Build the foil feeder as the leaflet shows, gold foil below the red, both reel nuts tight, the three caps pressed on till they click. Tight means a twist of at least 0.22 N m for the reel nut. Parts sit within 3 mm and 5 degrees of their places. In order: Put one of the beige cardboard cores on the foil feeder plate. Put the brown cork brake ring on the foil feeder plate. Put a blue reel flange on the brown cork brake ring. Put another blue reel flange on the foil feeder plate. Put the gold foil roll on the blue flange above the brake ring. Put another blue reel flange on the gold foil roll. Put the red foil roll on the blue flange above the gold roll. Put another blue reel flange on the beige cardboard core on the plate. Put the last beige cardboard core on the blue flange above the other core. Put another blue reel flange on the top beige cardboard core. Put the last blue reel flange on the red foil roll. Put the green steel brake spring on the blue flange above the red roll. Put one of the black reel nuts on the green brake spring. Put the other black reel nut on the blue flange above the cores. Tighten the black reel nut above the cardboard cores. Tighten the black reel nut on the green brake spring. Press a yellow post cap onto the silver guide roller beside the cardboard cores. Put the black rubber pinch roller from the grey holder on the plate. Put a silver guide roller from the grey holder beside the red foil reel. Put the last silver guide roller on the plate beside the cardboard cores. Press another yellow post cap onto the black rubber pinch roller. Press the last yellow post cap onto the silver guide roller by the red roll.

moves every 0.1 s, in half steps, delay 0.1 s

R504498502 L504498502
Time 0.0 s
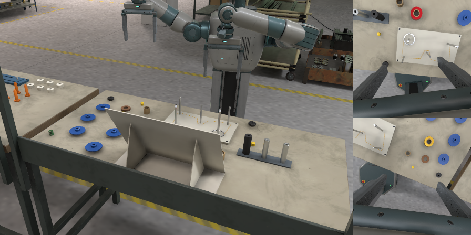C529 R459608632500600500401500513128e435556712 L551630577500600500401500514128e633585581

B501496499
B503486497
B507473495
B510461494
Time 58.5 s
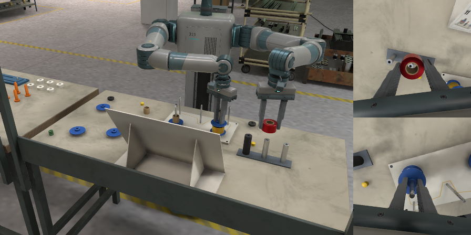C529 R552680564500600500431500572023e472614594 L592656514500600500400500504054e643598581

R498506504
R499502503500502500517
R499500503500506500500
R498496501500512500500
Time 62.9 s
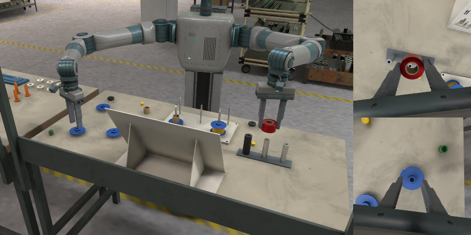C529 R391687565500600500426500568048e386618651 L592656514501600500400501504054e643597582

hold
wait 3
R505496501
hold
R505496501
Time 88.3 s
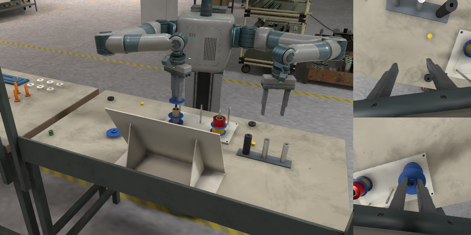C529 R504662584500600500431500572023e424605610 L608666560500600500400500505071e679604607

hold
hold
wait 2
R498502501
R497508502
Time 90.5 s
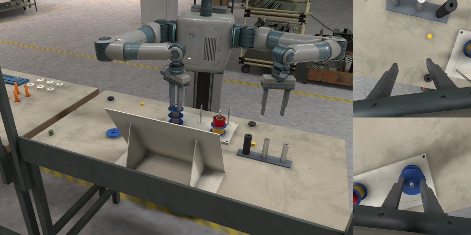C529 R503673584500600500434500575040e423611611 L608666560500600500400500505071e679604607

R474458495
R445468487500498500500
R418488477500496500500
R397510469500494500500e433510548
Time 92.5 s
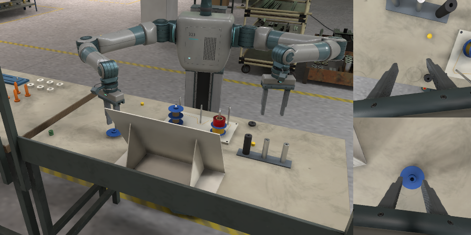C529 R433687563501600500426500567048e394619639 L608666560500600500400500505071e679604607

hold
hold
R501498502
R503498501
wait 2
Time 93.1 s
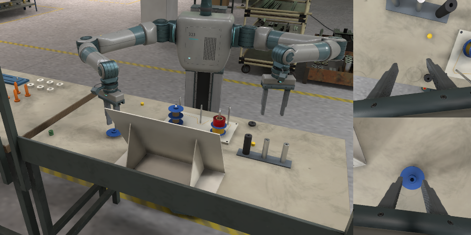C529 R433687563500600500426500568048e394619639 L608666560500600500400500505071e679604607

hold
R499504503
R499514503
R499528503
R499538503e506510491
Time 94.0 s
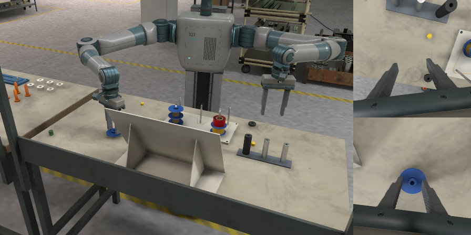C529 R434693563500600500426500568040e394621638 L608666560500600500400500505071e679604607

hold
R501500502500506500500
hold
R499498503500502500490
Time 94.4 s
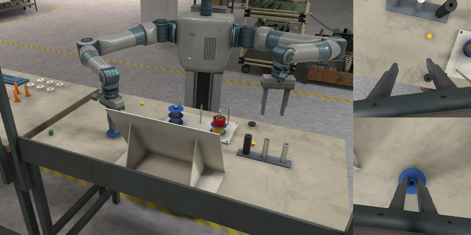C529 R434694563500600500430500571023e394621638 L608666560500600500400500505071e679604607

R501490502
R505480501
R527460502
R553446503
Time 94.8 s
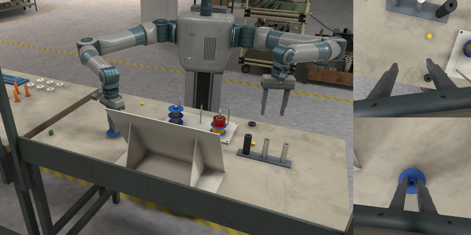C529 R434693562500600500430500572023e394620638 L608666560500600500400500505071e679604607

R586442503
R611446505
R627452504
R634454505
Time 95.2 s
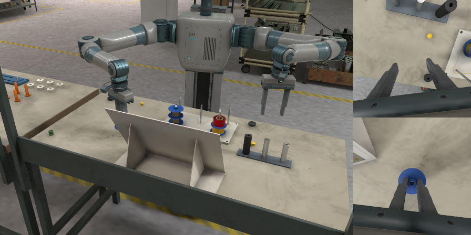C529 R446684563500600500430500572023e398617633 L608666560500600500400500505071e679604607

R634456505
R635456506
R635456506
R635456506
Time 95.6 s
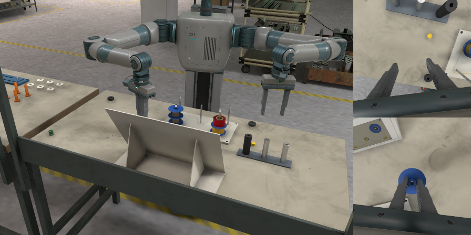C529 R469676563500600500431500572023e408614622 L608666560500600500400500505071e679604607

R635456506
R634456505e593472438
R634456505 Le495496496
R634456505
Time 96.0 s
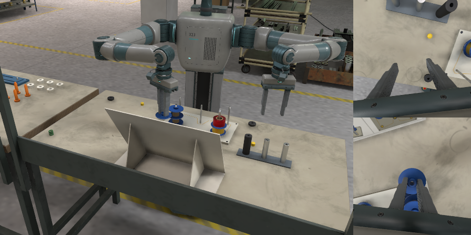C529 R493669563500600500430499572023e423610611 L608666560500600500400500505071e679604607

R634454505
R633458507
R632456506
R632456506
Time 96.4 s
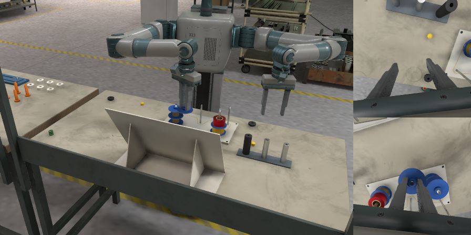C529 R516662564500600501431499572023e441604602 L608666560500600500400500505071e679604607

R632458506
R631462507
R614476506
R592494505
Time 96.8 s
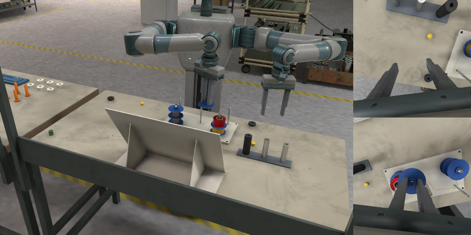C529 R539655564500600501430499572023e461599596 L608666560500600500400500505071e679604607

R559508504
R530514503
R509512504
hold
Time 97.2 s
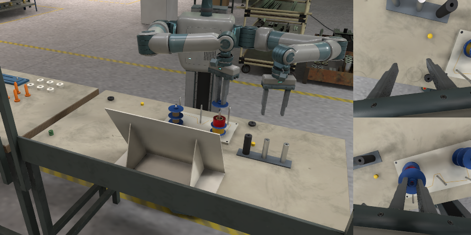C529 R552655564500600501431499572023e473599595 L608666560500600500400500505071e679604607

R499500503
hold
hold
hold
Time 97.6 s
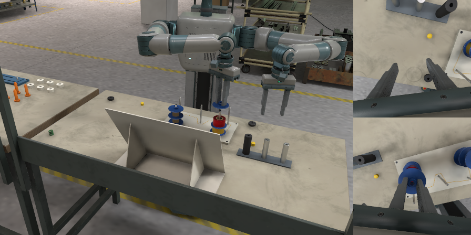C529 R552656564500600500430500572023e473600594 L608666560500600500400500505071e679604607

hold
hold
R495498503
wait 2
R498498504
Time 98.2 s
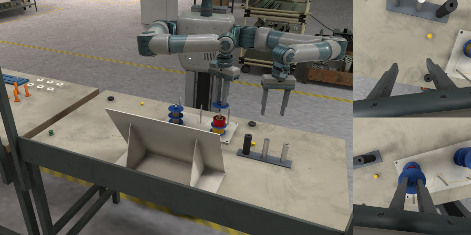C529 R552656564500600500430500572023e473599595 L608666560500600500400500505071e679604607

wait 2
R499500503
R499504503
R499514503
R498524504
R498530504
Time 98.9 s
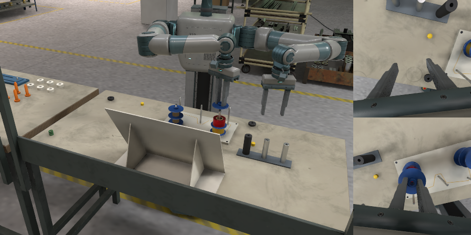C529 R552657564500600500430500572023e473600594 L608666560500600500400500505071e679604607

R498534504
R499536503
R499536503
R498536504
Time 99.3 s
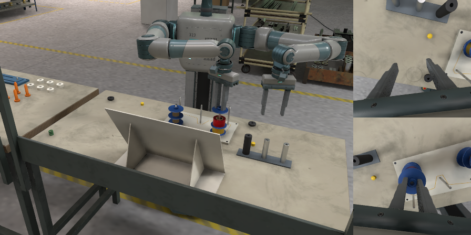C529 R552663564500600500430500572023e472604594 L608666560500600500400500505071e679604607

R498534504
R497532502
R497530502
R498522504
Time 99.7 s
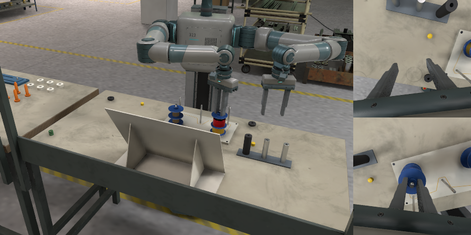C529 R552670564500600500430500572023e472607594 L608666560500600500400500505071e679604607

R498514504
R498506501
R498502501500500500517
R498502501500506500500
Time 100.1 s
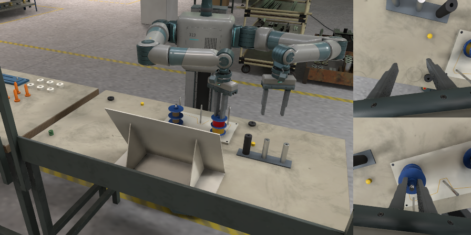C529 R552672564500600500430500572023e472609594 L608666560500600500400500505071e679604607

R498498501500512500500
R499486503
R498474504
R496446505
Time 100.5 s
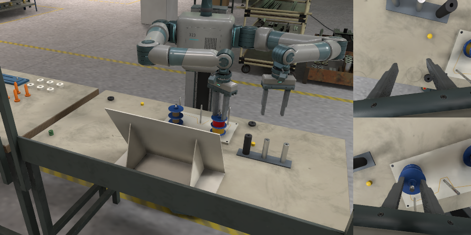C529 R552673564500600501434500575040e472609594 L608666560500600500400500505071e679604607

R490422504
R471418502
R446432500
R413464499500498500500
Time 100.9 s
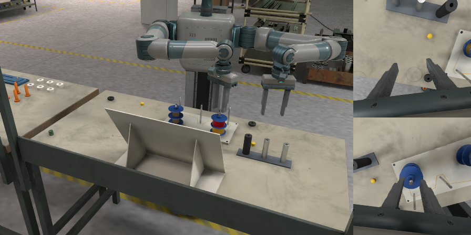C529 R550662564500600500434500575040e471603594 L608666560500600500400500505071e679604607

R387490499
R371508499500498500500
R365516501500498500500
R363518499
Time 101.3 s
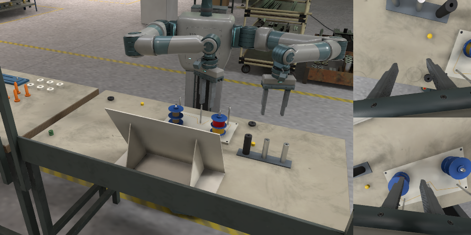C529 R533658564500600500434500575040e455602597 L608666560500600500400500505071e679604607

R363518499500498500500
R363518499501498502500
R363518499501498502500
R363518499501498502500
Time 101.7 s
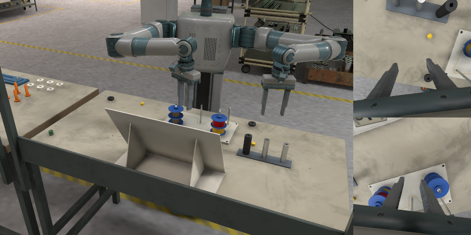C529 R510662563501600500433501574040e435605604 L608666560500600500400500505071e679604607

R363518499500496500500
R363518499
R362518500
R362518500501498502500
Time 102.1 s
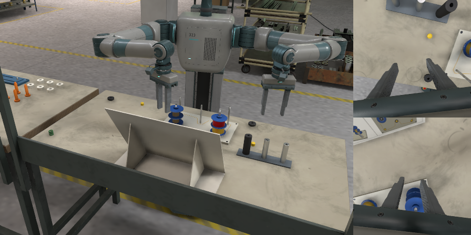C529 R487665563501600500431501573040e419608614 L608666560500600500400500505071e679604607

R363518499
R363518499501498502500
R363518499500498500504e439508561
R363518499e445506559
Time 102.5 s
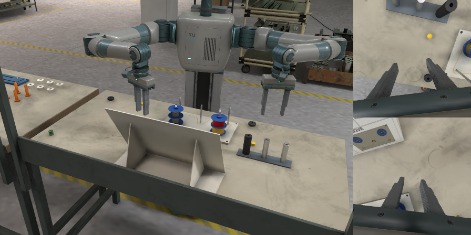C529 R464668562501600500431500572040e406611624 L608666560500600500400500505071e679604607

R363518499498498501500
R365518498
R365518498499498503500
R365518498
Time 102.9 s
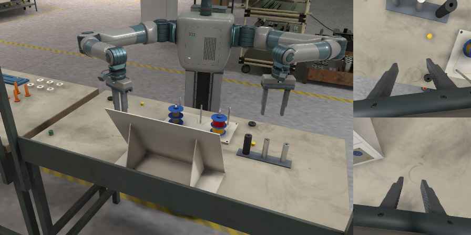C529 R440672562501600500430501571044e396612635 L608666560500600500400500505071e679603607

R363518499500496500500
R363518499
R363518499498496501500
R365518498
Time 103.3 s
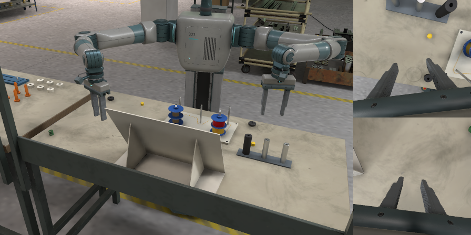C529 R417675561501600501428500570044e391613642 L608666560500600500400500505071e679603607

R365516498
R365516498499498503500
R365518498
R365520498499498503500
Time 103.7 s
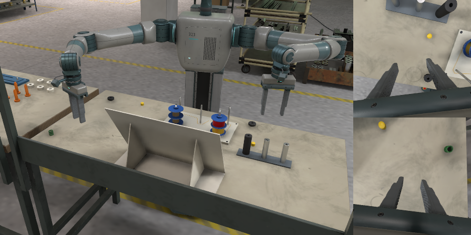C529 R393678561501600500427501569044e389615646 L608666560500600500400500505071e679603607

R368520499
R382524499499498503500
R403526498
R434526500499498503500
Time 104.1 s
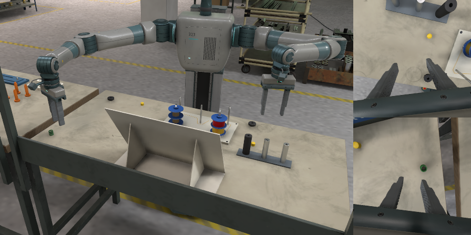C529 R371682560501600500427501568044e391616643 L608666560500600500400500505071e679603607

R465520500
R487512501
hold
hold
